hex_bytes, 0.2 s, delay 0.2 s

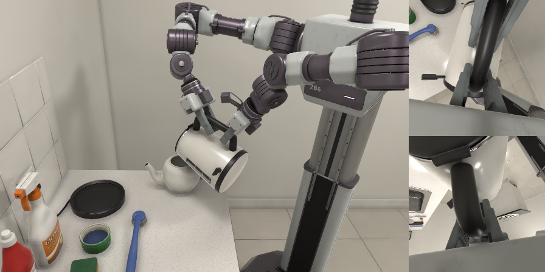R 52 459 829, 48 79 -38, 60 2 80, 24. L 84 470 808, -41 85 33, 60 -2 80, 23. Camera 740, 2 49 87, 100 -5 0

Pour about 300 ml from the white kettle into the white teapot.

800800800800800800FFF800800800800800800FFF
